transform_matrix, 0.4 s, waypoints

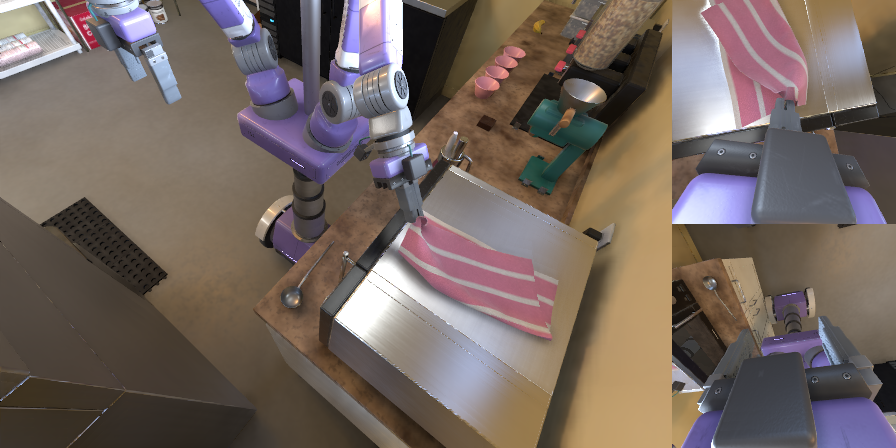R 429 10 482, 0 0 -100, 0 -100 0, 94. L 289 519 370, 21 63 -75, 95 -32 -1, 2. Camera 648 576 825, -46 -29 -84, -61 79 6
right matrix: 1.000 0.000 0.000 0.429 0.000 -1.000 0.000 0.010 0.000 0.000 -1.000 0.482; gripper: 0.094
left matrix: 0.245 0.946 0.210 0.289 0.706 -0.323 0.631 0.519 0.665 -0.006 -0.747 0.370; gripper: 0.002

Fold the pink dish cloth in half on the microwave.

left matrix: 0.333 0.898 0.287 0.277 0.669 -0.439 0.599 0.534 0.664 -0.008 -0.748 0.404; gripper: 0.005
